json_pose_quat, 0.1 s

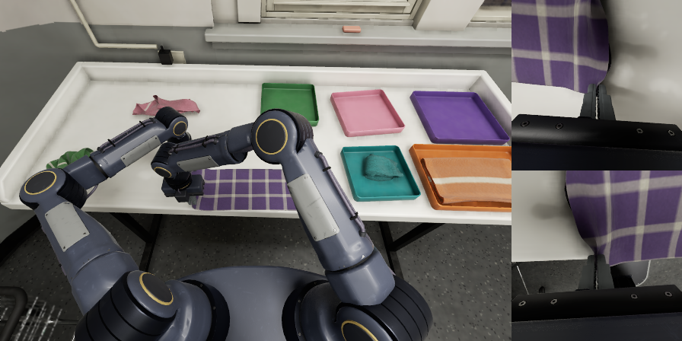R 399 210 38, 0 -4 -100, 3 -100 4, 3. L 529 226 41, 0 -5 -100, -3 100 -5, 2. Base. Head 0 56. Camera 45 3 747, 56 0 -83, 0 -100 0
{"right": {"position": [0.399, 0.210, 0.038], "rotation": [0.020, 1.000, 0.015, -0.001], "gripper": 0.003}, "left": {"position": [0.529, 0.226, 0.041], "rotation": [0.000, -0.017, 1.000, -0.023], "gripper": 0.002}, "base": [0.000, 0.000, 0.000], "head": [0.001, 0.979]}

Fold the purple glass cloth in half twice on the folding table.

{"right": {"position": [0.399, 0.198, 0.053], "rotation": [-0.019, 1.000, 0.015, -0.005], "gripper": 0.000}, "left": {"position": [0.529, 0.214, 0.056], "rotation": [0.000, -0.017, 1.000, 0.020], "gripper": 0.001}, "head": [0.000, 0.979]}
